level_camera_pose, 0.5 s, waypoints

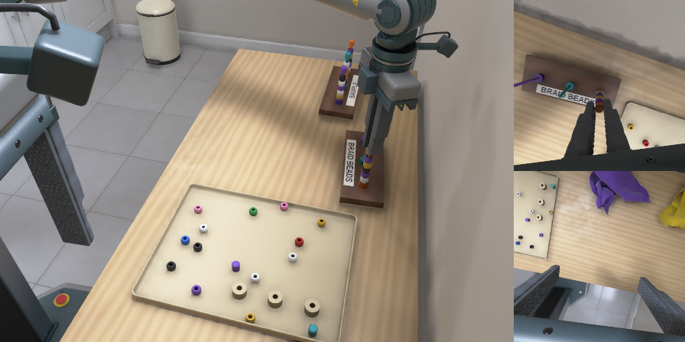R -161 286 171, 0 100 0, -18 0 -98, 128. L 214 525 646, 0 100 0, 21 0 -98, 14. Base. Camera 655, 0 68 74, 100 0 0
R460572293500600500482500402128 L554631411500600500521500402014 B500500500

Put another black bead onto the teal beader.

L548627409500600500521500402029 B499501500
